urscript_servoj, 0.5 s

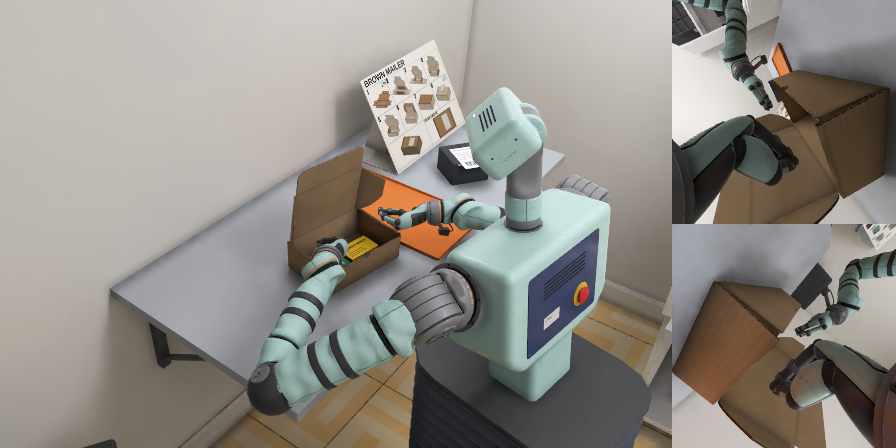R joints 18 41 -24 128 44 -27 -74, 499 -107 117, 98 16 -8, -16 99 2, 0, tips 10 35 101, 17 33 102, 4 38 104. L joints 37 57 -39 129 37 -35 -30, 501 93 118, 91 -16 -37, 15 99 -6, 0, tips 11 -35 102, 17 -35 103, 4 -36 103. Torso joints 205. Base. Camera -446 940 1098, 59 -56 -59, -68 -73 0
servoj([0.3172, 0.7205, -0.4181, 2.2261, 0.7728, -0.4677, -1.2870]) # right
rq_move(255) # right
set_thumb([0.010, 0.035, 0.101]) # right
set_index([0.017, 0.033, 0.102]) # right
set_middle([0.004, 0.038, 0.104]) # right
servoj([0.6537, 1.0013, -0.6882, 2.2594, 0.6498, -0.6162, -0.5161]) # left
rq_move(255) # left
set_thumb([0.011, -0.035, 0.102]) # left
set_index([0.017, -0.035, 0.103]) # left
set_middle([0.004, -0.036, 0.103]) # left
set_torso([0.205])
set_base([0.000, 0.000, 0.0000])

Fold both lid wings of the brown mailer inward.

servoj([0.3606, 0.7827, -0.3913, 2.2562, 0.8782, -0.5592, -1.1791]) # right
rq_move(234) # right
set_thumb([0.013, 0.025, 0.103]) # right
set_index([0.018, 0.055, 0.105]) # right
set_middle([0.004, 0.056, 0.106]) # right
servoj([0.7286, 1.0858, -0.7184, 2.2540, 0.7855, -0.5776, -0.5084]) # left
rq_move(233) # left
set_thumb([0.013, -0.025, 0.103]) # left
set_index([0.018, -0.054, 0.106]) # left
set_middle([0.004, -0.056, 0.106]) # left
set_base([0.000, 0.000, 0.0001])
